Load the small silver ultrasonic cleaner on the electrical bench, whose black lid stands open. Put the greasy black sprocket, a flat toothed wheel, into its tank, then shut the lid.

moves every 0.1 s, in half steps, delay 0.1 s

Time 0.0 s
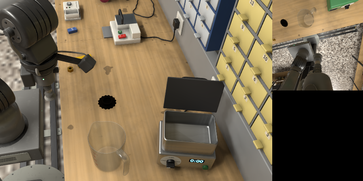C549 R456623351500600500521500402040e387601398

hold
R502510510
R506524525
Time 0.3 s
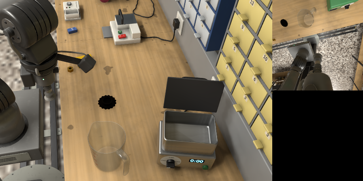C549 R456623351500600500521500402040e387601398

R512540545
R515558562
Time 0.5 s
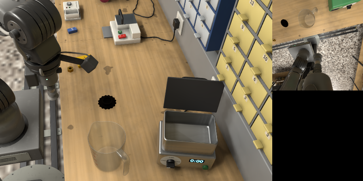C549 R457627355500600500521500402040e386601399

R516568569
R517572570
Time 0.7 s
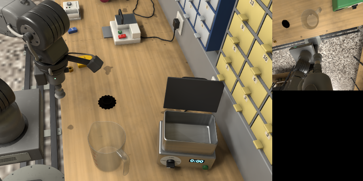C549 R459634362500600500521500402040e383601401

R517574570
R517574570
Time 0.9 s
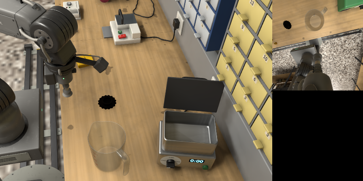C549 R461642370500600500521500402040e380601402

R517572572
R517572572
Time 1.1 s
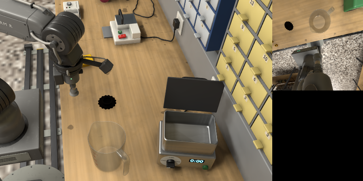C549 R463651378500600500521500402040e379601403

R517572572
R517572572
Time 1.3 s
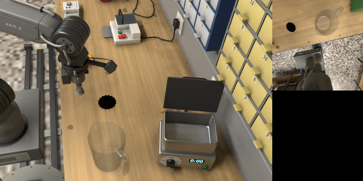C549 R465659386500600500521500402040e379601403

R518570575
R518568577
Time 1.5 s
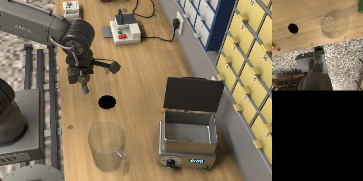C549 R467667394500600499522500402040e381601403

R518566577
R518566577
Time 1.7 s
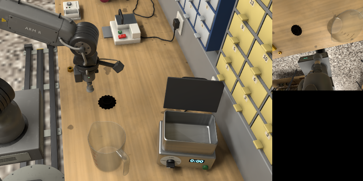C549 R469674403500600499521500402040e384601402

R518566577
R518566577
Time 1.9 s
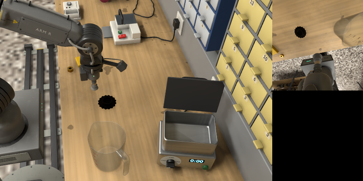C549 R471682412500600499521499402040e389601401

R518568575
R517572570
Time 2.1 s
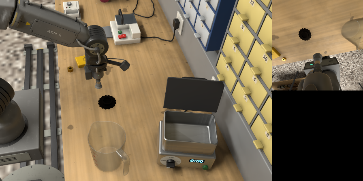C549 R473689420500600499521500402040e396601400

R517578566
R515582558
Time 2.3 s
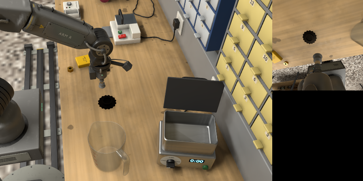C549 R475698428500600499521500402040e404602399

R510576540
R506562520
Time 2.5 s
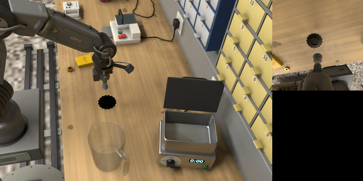C549 R477707434500600500522500402040e413605400

R500540509e533514496
R499516502e514506493
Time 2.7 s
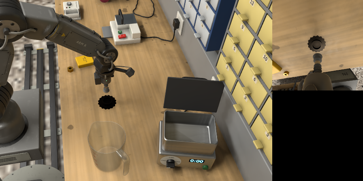C549 R477713436500600500522500402040e420607400

hold
hold
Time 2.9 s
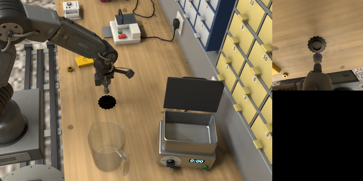C549 R477714436500600500522500402040e421608400

R500502500500500500460
R501520503
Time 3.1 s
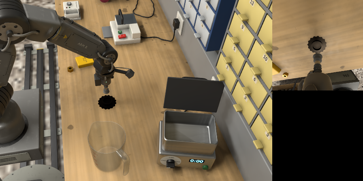C549 R477714436500600500522500402040e421608400

R502540505
R503552504
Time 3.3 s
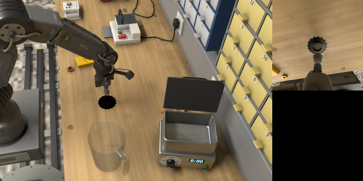C549 R477718436500600500521500402040e423609400

R500556500
R498546499
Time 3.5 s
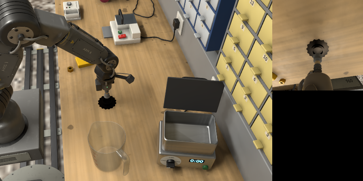C549 R477724436500600500522500402000e427611401

R500528500
R500512500
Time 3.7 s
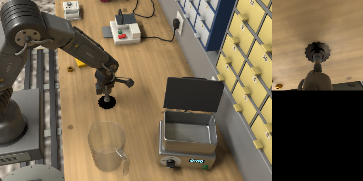C549 R477728436500600500522500402000e431613401

hold
R500506500
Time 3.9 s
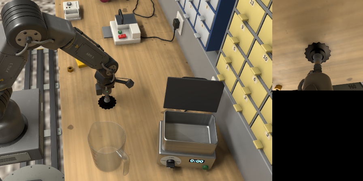C549 R477728436500600500522500402000e431613402

hold
R500502500
R504486497
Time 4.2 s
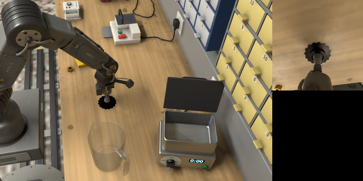C549 R477729436500600500522500402000e431613402

R510466489
R522452473
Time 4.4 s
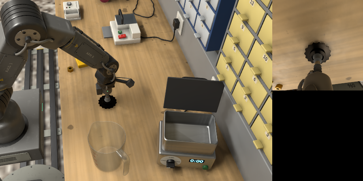C549 R478726436500600500522500402000e431613401

R536446457
R546446445
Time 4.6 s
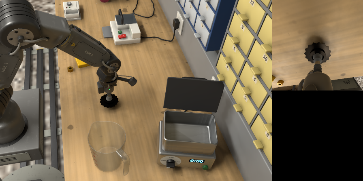C549 R481721432500600500522500402000e428611399

R553448439
R557450436
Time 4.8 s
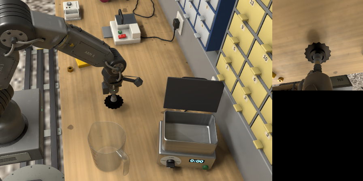C549 R486715426500600500522500402000e426610397

R559450437
R555448440
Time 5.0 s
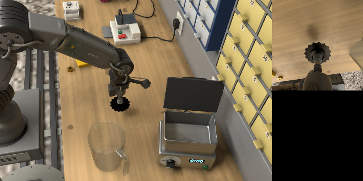C549 R493709418500600500522500402000e425610394

R551450444
R540458453
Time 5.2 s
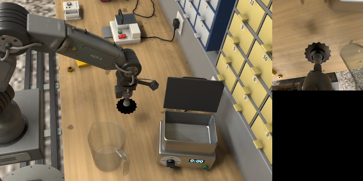C549 R499703412500600500522500402000e425610392

R528470465
R516484481
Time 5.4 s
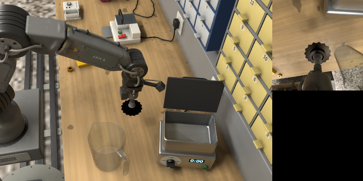C549 R503699407500600500522500402000e426611390

hold
hold
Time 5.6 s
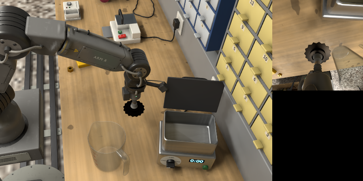C549 R504698405500600500522500402000e426611389

hold
R510488487
R525474470
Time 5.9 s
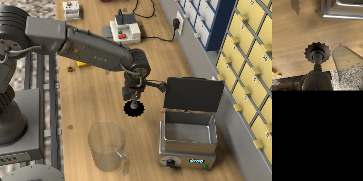C549 R504698405500600500522500402000e426611389

R538462454
R549454444
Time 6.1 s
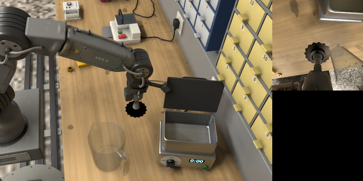C549 R506695402500600500522500402000e427611388

R563456442
R577462446e550538473
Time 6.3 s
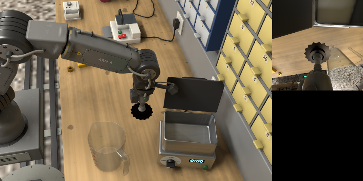C549 R512690396500600500522500402000e429613387

R587474457
R591488466
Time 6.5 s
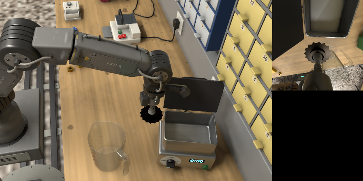C549 R520685390500600500522500402000e435617384

R587506480501500498500
R578520486
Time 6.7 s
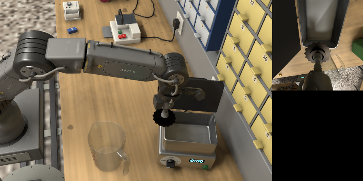C549 R530684386499600500522500402000e444625382

R560536491
R542552496
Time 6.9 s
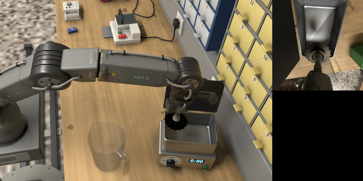C549 R539686384500600500521501402000e452633382

R524560496
R514562498
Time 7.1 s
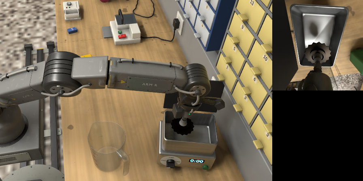C549 R544693383500600500521500402000e457641383

R506560501
R502552501
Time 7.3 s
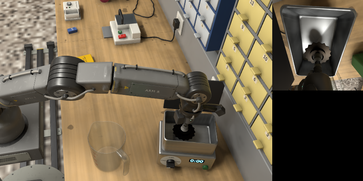C549 R545699383500600500521500402000e458643383

R500538500
R500522500
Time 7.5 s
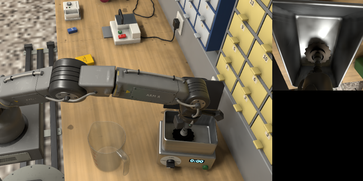C549 R546705383500600500522500402000e459644382

R500510500
hold
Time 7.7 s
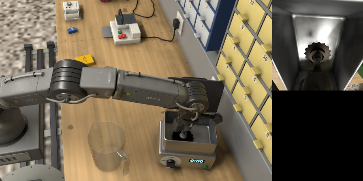C549 R546707383500600500522500402000e459645382

R500504500
hold
R500504500500500500530
hold
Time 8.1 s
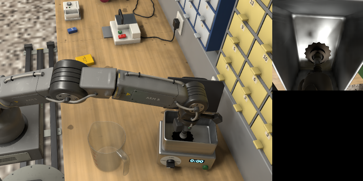C549 R546707383500600500522500402000e459645382

hold
hold
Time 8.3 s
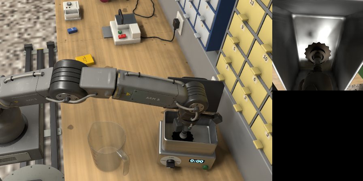C549 R546707383501600500522500402000e459645382

hold
hold
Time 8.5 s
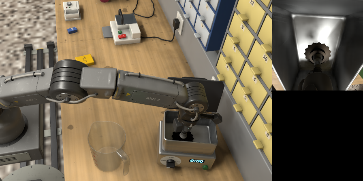C549 R546708383500600500522500402040e459645382

R500498500
R500480500
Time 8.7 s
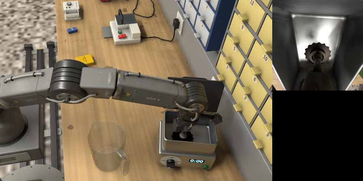C549 R546708383500600500522500402040e459645382

R497460501499500497500
R488442507496500494500
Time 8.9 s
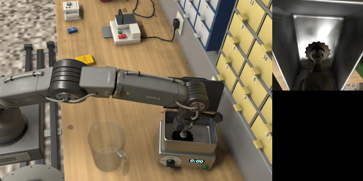C549 R546705383501600500522500402040e459644382

R478430514495502491500
R462428524494504488500
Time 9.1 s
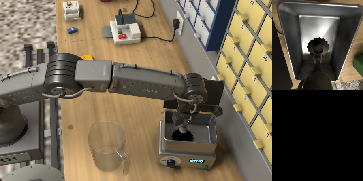C549 R544698384504600498521498402040e456640383

R447430532494504488500
R439428535496504489500e427424509
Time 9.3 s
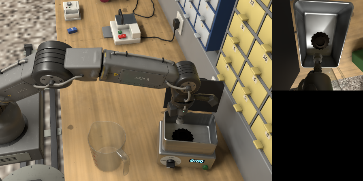C549 R539690387508600496520494402040e450631384

R439430535496504489500
R445434536495502491500
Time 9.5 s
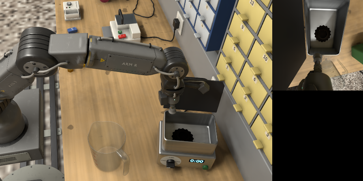C549 R532682391513599494518492402040e442622385

R453440544494502490500
R464456552493502492500
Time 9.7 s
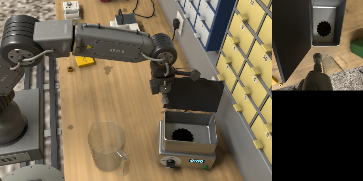C549 R526675395517598492517489402040e434616388

R475472557491502496500
R493486556490502498500
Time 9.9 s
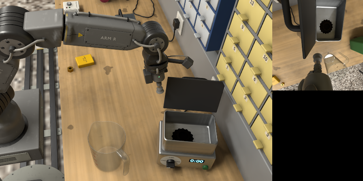C549 R523670402520597489515486402040e428612391

R510492553490502498500
R532496544489500499500
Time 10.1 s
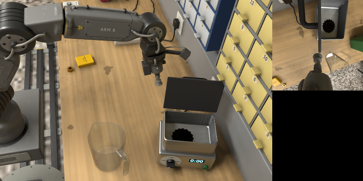C549 R523669408521597485514482403040e428611394

R551496533489500499500
R551498513492500498500
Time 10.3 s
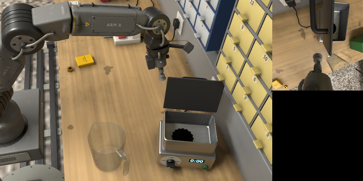C549 R527668412521596481514478404040e432613397

R540496499494500499500
R521496497
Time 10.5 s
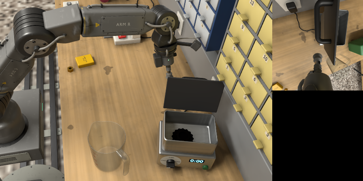C549 R532668413521595478514475404040e437617399

R507500499
hold
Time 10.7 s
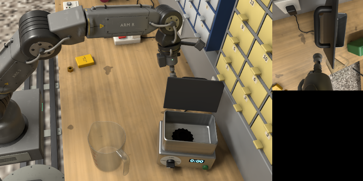C549 R534668413521595477514474404040e440620399

hold
R499498484
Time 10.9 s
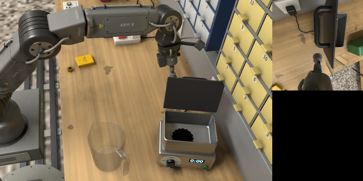C549 R534668413521595477514474404040e440620399

R496494467
R496492458
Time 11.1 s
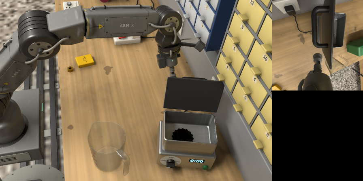C549 R534667410521595477514474405040e440619399

R497492454
R497496445
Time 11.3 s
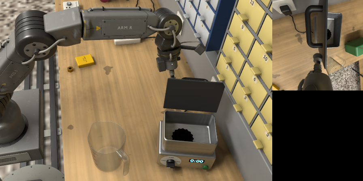C549 R533666404521595477514474404040e438618396

R495502436
R494514429
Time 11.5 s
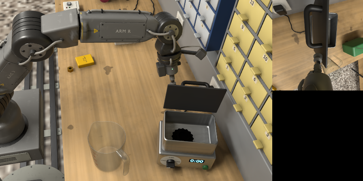C549 R533666399521595477514474404040e437617395

R494526424502502501500
R496540429
